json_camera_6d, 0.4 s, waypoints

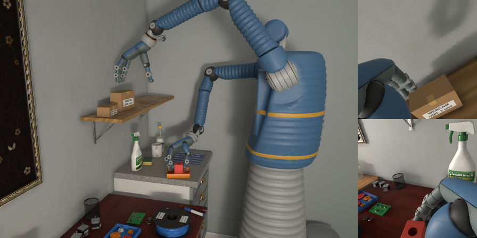R -3 305 1899, 1 88 -47, -100 0 -2, 52, tips 27 36 198, 37 114 200, 7 114 200, -22 109 194. L -250 -236 1683, 0 98 21, 96 6 -26, 154, tips 26 17 196, 37 -167 198, 7 -168 200, -22 -169 194. Camera 1637, 0 -98 -21
{"right": {"position": [-0.003, 0.305, 1.899], "rotation": [0.016, -0.470, -0.882, -1.000, -0.003, -0.017], "gripper": 0.052, "thumb": [0.027, 0.036, 0.198], "index": [0.037, 0.114, 0.200], "middle": [0.007, 0.114, 0.200], "ring": [-0.022, 0.109, 0.194]}, "left": {"position": [-0.250, -0.236, 1.683], "rotation": [0.269, -0.202, 0.942, 0.963, 0.055, -0.263], "gripper": 0.154, "thumb": [0.026, 0.017, 0.196], "index": [0.037, -0.167, 0.198], "middle": [0.007, -0.168, 0.200], "ring": [-0.022, -0.169, 0.194]}}

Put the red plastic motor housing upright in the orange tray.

{"right": {"position": [-0.002, 0.305, 1.900], "rotation": [0.010, -0.470, -0.883, -1.000, 0.007, -0.015], "gripper": 0.051, "thumb": [0.027, 0.035, 0.198], "index": [0.037, 0.115, 0.200], "middle": [0.007, 0.115, 0.200], "ring": [-0.022, 0.109, 0.194]}, "left": {"position": [-0.250, -0.236, 1.683], "rotation": [0.269, -0.201, 0.942, 0.963, 0.055, -0.263], "gripper": 0.154, "thumb": [0.026, 0.017, 0.196], "index": [0.037, -0.167, 0.198], "middle": [0.007, -0.168, 0.200], "ring": [-0.022, -0.169, 0.194]}}
